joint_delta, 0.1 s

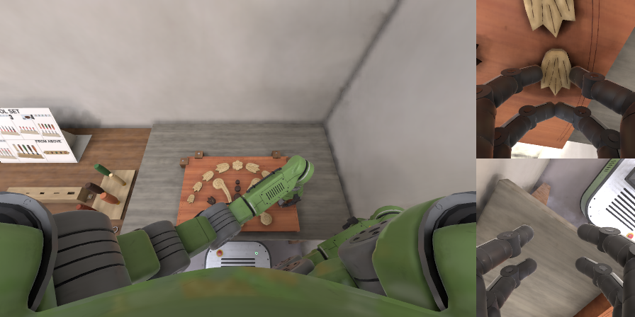R joints 65 -38 38 104 131 133 -61, 182 -415 82, 0 1 -100, -61 79 1, 39, tips 18 -27 147, 18 28 147, -18 27 147, -18 -27 147. L joints -55 15 22 56 148 118 -59, 326 -212 55, -13 -5 -99, 26 -96 1, 22, tips 18 19 146, 18 -19 146, -18 -6 141, -18 5 142. Torso joints 825. Base. Head 0 60. Camera 98 -2 835, 50 0 -87, 0 -100 0

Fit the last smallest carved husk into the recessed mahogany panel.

Rt500501500i500499500m500500500r500500500 L486490502511478488518485t500483493i500524490m500510495r500490495 B500500500
